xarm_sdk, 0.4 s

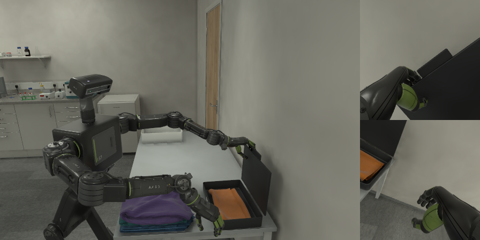R 651 -116 173, 0 0 -100, 98 22 0, 38, tips 15 20 124, 21 73 125, 5 73 125, -13 74 121, -27 76 109. L 739 395 269, 51 25 -82, -73 -37 -57, 32, tips 15 -23 125, 21 -70 125, 4 -70 125, -13 -71 121, -28 -72 109. Base. Camera 847 -873 852, -36 89 -30, 93 37 -2
right.set_servo_cartesian([650.7, -115.7, 173.4, 179.8, 0.2, 102.7])
right.set_gripper_position(339)
right.move_thumb(14.9, 20.1, 124.3)
right.move_index(20.9, 73.4, 124.9)
right.move_middle(4.5, 73.4, 125.4)
right.move_ring(-12.8, 74.2, 121.2)
right.move_little(-27.3, 75.6, 109.3)
left.set_servo_cartesian([739.1, 394.7, 269.2, -145.0, -0.2, -63.7])
left.set_gripper_position(285)
left.move_thumb(14.9, -23.1, 124.6)
left.move_index(21.2, -70.4, 125.4)
left.move_middle(4.1, -70.1, 125.2)
left.move_ring(-12.8, -70.9, 121.5)
left.move_little(-27.6, -72.5, 109.3)
base.move(0.0, 0.0, 0.0)

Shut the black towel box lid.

right.set_servo_cartesian([650.5, -115.8, 173.5, 179.7, 0.1, 102.7])
right.set_gripper_position(332)
right.move_thumb(14.8, 20.3, 124.3)
right.move_index(20.9, 73.5, 124.9)
right.move_middle(4.6, 73.2, 125.4)
right.move_little(-27.2, 75.7, 109.2)
left.set_servo_cartesian([737.1, 392.9, 270.6, -145.0, -0.1, -63.6])
left.set_gripper_position(282)
left.move_thumb(15.1, -23.4, 124.8)
left.move_index(21.2, -69.9, 125.5)
left.move_little(-27.5, -72.4, 109.3)
